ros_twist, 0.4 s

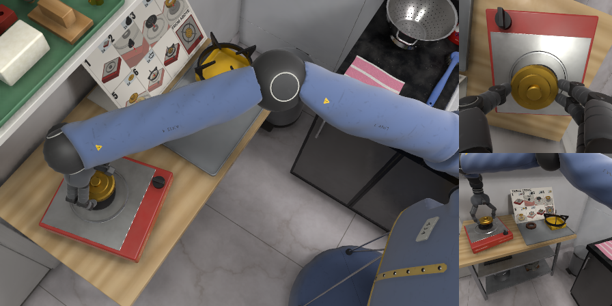R 952 160 143, -1 0 -100, -10 99 0, 85, tips 0 -57 176, 15 51 178, -15 50 178. Base. Camera 501 388 1262, 14 -38 -91, -90 -43 4

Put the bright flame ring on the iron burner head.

twist: {linear: {x: 0.009, y: 0.020, z: -0.029}, angular: {x: 0.00, y: 0.00, z: 0.00}}
gripper: {position: 0.070}
thumb: {thumb_x: 0.000, thumb_y: 0.000, thumb_z: 0.000}
index: {index_x: 0.000, index_y: 0.000, index_z: 0.000}
middle: {middle_x: 0.000, middle_y: 0.000, middle_z: 0.000}
cmd_vel: {linear: {x: 0.000, y: 0.000}, angular: {z: 0.000}}
